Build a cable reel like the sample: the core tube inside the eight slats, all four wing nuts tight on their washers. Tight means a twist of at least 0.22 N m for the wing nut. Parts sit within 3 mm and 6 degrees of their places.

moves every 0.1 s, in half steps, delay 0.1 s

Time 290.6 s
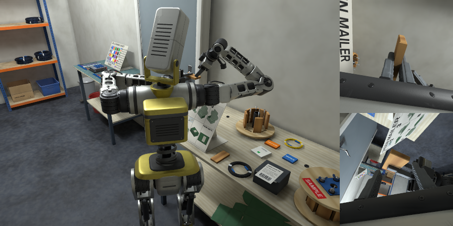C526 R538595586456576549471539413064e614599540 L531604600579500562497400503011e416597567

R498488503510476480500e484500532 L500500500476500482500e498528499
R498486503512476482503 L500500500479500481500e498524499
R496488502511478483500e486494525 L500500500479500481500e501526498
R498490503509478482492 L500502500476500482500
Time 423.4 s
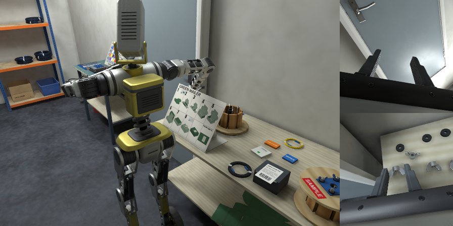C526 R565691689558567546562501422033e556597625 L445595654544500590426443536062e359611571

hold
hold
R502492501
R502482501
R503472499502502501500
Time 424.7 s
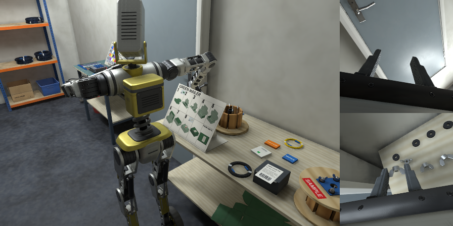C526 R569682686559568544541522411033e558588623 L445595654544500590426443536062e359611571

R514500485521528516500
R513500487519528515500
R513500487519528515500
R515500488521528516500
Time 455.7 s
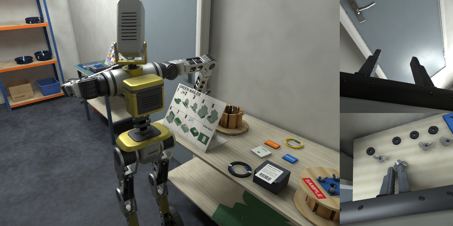C526 R575694674560567544559500419009e558592624 L445595654544500590426443536062e359612572

R503492499
R501494498
R500496500
hold
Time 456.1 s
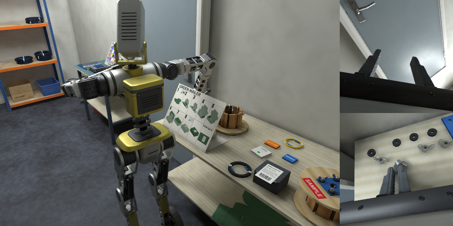C526 R576693674560567544559500419009e558590624 L445595654544500590426443536062e359612572

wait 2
R500494500
R500488500
R500478500
R499468502502502501500
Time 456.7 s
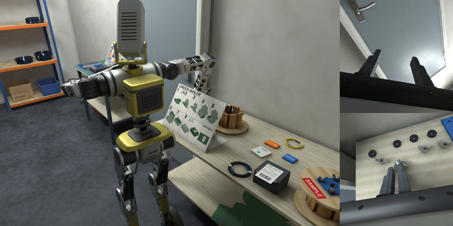C526 R576691674560567544559500419009e558589624 L445595654544500590426443536062e359612572

R499464502505506503500
R500466500508510505500
R503476499511514509500
R504486500516520513500
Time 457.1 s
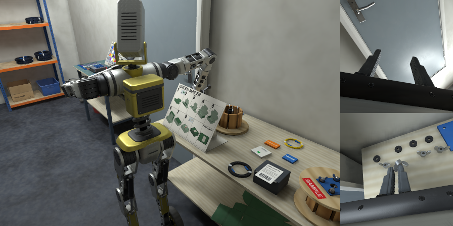C526 R576684674561567544555504417009e557582624 L445595654544500590426443536062e359612572

R506496499518524512500
R506500499520524513500
R504502500519524515500
R502500501519524515500
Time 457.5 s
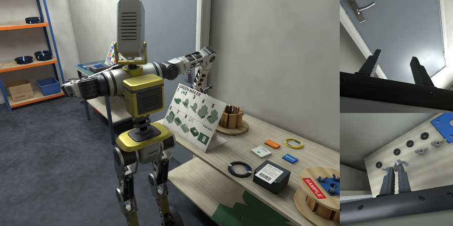C526 R577683674561567542540520411009e557581623 L445595654544500590426443536062e359612572

R503502499520524513500
R504502498520524513500
R506500499520524513500
R504500500519524515500
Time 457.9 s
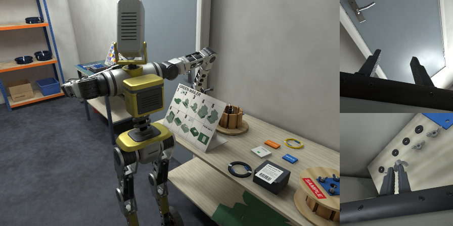C526 R577683674562567541521537409009e558581623 L445595654544500590426443536062e359612572

R504500500519524515500
R504500500520524513500
R503500499520524513500
R503500499520524513500
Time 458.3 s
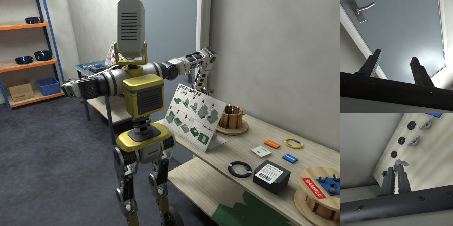C526 R578683674562567540500551414009e558581623 L445595654544500590426443536062e359612572

R503500499520524513500
R503500499520524513500
R504500500520524513500
R506500499520524513500
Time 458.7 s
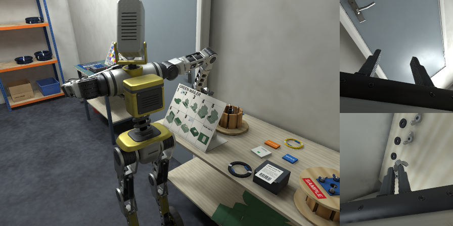C526 R579683674563567539480562425009e558582622 L445595654544500590426443536062e359612572

R504502498520524513500
R504500498520524513500
R504500500520524513500
R504500500520524513500
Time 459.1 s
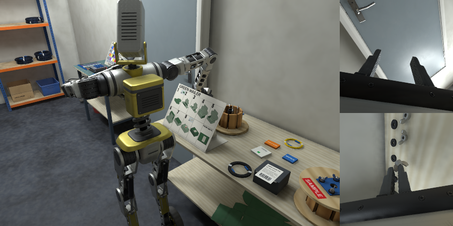C526 R580683673563568538461570440009e558582622 L445595654544500590426443536062e359612572

R503502499520524513500
R504500500520524513500
R506500499520524510500
R504502498520524510500
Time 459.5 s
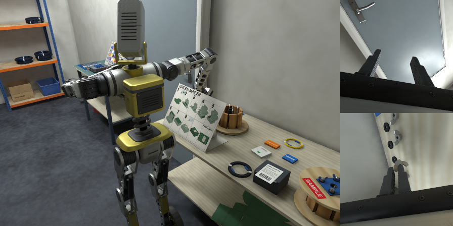C526 R581683673563568537445573460009e558582622 L445595654544500590426443536062e359612572

R501502498520524513500
R503500499520524513500
R504500500520524513500
R504502500521524511500
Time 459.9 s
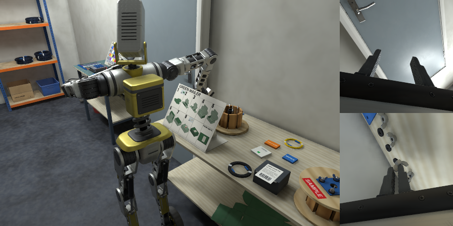C526 R581683673564568536433572482009e559582622 L445595654544500590426443536062e359612572

R503502499521524511500
R503502499520524513500
R504500500520524513500
R504500500521524511500
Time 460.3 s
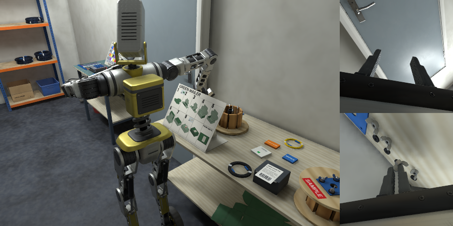C526 R582684673564569534426567506009e559583622 L445595654544500590426443536062e359612572

R503500499521524511500
R503502499521524511500
R506502499521526511500
R504502498518526512500
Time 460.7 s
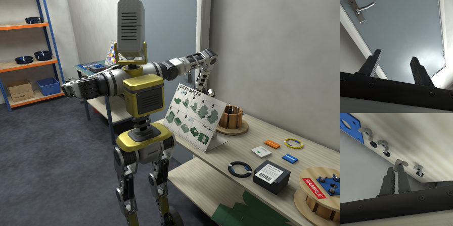C526 R583684673565569534424557529009e559583621 L445595654544500590426443536062e359612572

R503500499518524512500
R504500500521524511500
R504500500521524511500
R503502499521524511500
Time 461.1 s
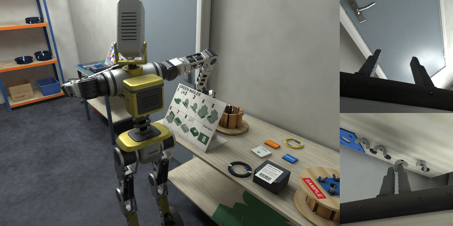C526 R584684673565569532427545551009e559583621 L445595654544500590426443536062e359612572

R503502499521524511500
R504502500520524510500
R506500499520524510500
R506500499521526511500
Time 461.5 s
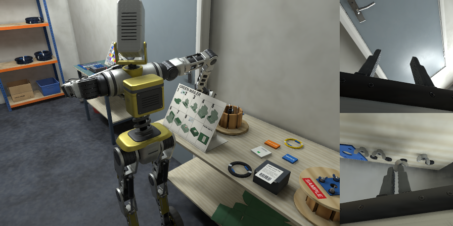C526 R585684673565570531435529570009e559584621 L445595654544500590426443536062e359612572

R504500500521526511500
R503500499521524511500
R503502499521524509500
R503500499521524509500
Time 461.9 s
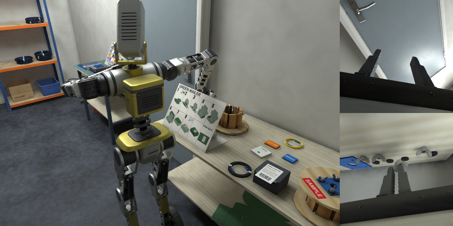C526 R586685673565570530448512584009e559584621 L445595654544500590426443536062e359612572

R503502499521526511500
R503500499521526511500
R503500499520524510500
R504500500521524509500
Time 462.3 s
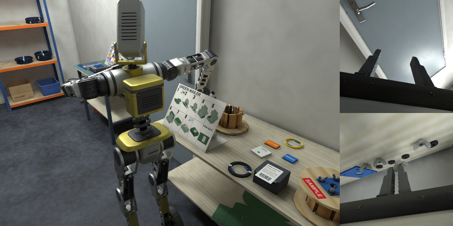C526 R586685673565570529465495593009e559584621 L445595654544500590426443536062e359612572

R504500500522524510500
R503502499521524511500
R504500498520526510500
R504500498521526509500
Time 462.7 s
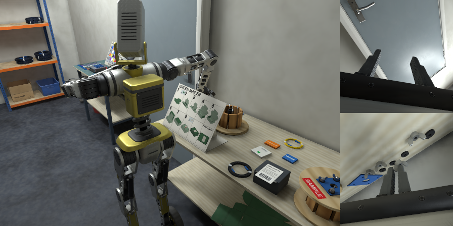C526 R587685673565571528483478596009e559584621 L445595654544500590426443536062e359612572

R503504499521524509500
R503510499518520509500
R503514499513516506500e506518494
R503516499509510504500e509524489 Le500502500
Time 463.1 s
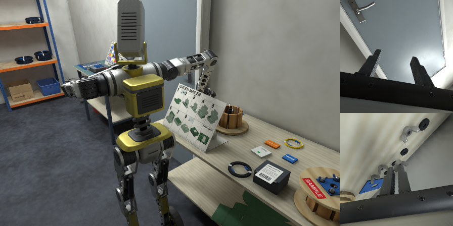C526 R588686672565571527502463593009e559585621 L445595654544500590426443536062e359612572

R499516502505506503500e506522494
R502514501e501516498 Le500500500
R500510500e500512500
hold
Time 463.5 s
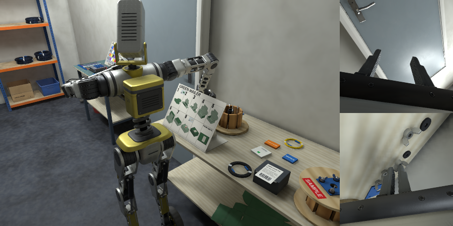C526 R588689672565572526508460591009e561589619 L445595654544500590426443536062e359612572

hold
hold
R500502500
R499504502
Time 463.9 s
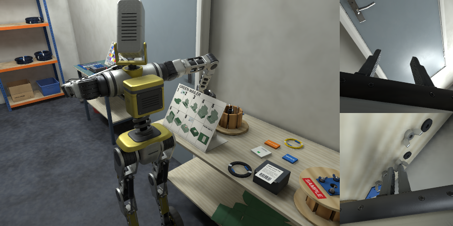C526 R588690672565571526508460591009e561590619 L445595654544500590426443536062e359612572

R499506502
R500508500e502510497 Le501500498
R498508499e502510497
R496508502e501510498
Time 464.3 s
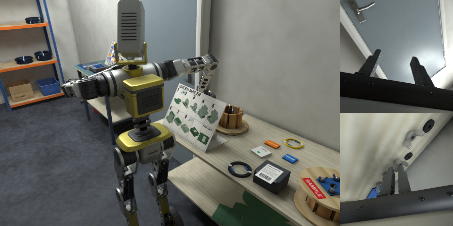C526 R588691673565571526508460591009e560591620 L445595654544500590426443536062e359612572

hold
R500502500
hold
hold
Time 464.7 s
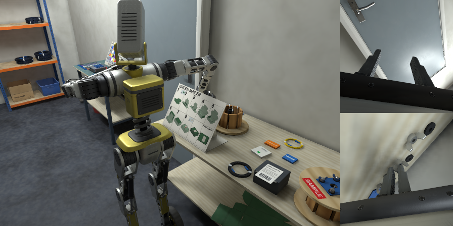C526 R588692673565572526508460591009e561592620 L445595654544500590426443536062e359612572

hold
R500500500500500500505
hold
hold
hold
